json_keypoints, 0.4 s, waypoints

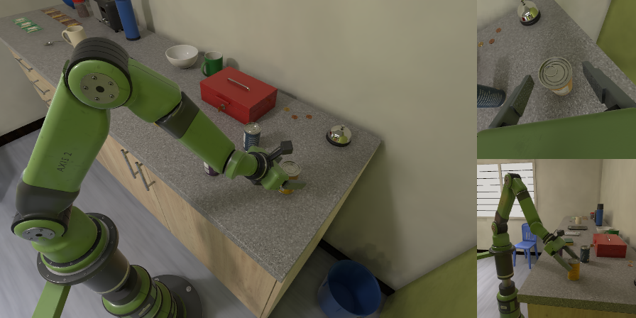R 521 156 74, 70 36 -62, 46 -89 0, 92. Camera 344 -263 603, 6 67 -74, 100 -7 2
{"arm": {"points": [437.5, 113.5, 148.3, 495.9, 206.3, 74.0, 546.9, 106.6, 74.0]}}

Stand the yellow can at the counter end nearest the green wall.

{"arm": {"points": [458.1, 123.8, 114.4, 520.8, 208.6, 40.2, 563.5, 124.9, 40.3]}}
